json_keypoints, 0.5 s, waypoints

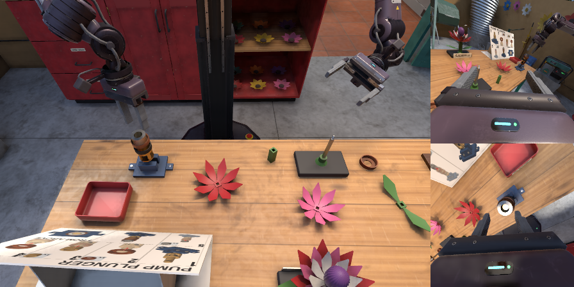R 443 -241 205, 20 6 -98, -59 -78 -17, 55. L 366 348 208, 55 -83 -7, -80 -55 26, 110. Base. Camera 927 -46 678, -64 1 -77, 6 100 -4
{"right": {"points": [418.3, -249.1, 321.9, 465.0, -211.8, 211.3, 420.2, -270.9, 198.1]}, "left": {"points": [299.6, 448.2, 216.9, 313.8, 312.7, 225.1, 417.3, 384.0, 191.8]}, "base": [0.0, 0.0, 0.000]}

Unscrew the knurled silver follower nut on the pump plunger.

{"right": {"points": [451.1, -247.3, 309.0, 479.5, -221.9, 189.2, 423.3, -272.0, 188.9]}, "left": {"points": [299.6, 448.1, 216.5, 313.8, 312.7, 224.7, 417.4, 383.9, 191.5]}, "base": [0.0, 0.1, 0.000]}
